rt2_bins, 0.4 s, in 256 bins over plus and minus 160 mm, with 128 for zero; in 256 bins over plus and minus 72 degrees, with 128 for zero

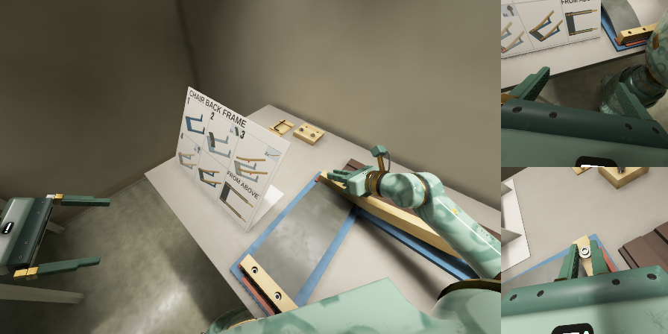R 437 -378 74, 77 21 -60, 24 -97 -3, 19. L 368 251 172, 11 -79 -61, -99 -6 -11, 110. Base. Head -14 49. Camera 166 -19 512, 64 -16 -75, -25 -97 0

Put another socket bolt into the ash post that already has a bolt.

0 128 128 124 128 128 128 231 128 128 128 128 128 128 0 128 128 128 128 128
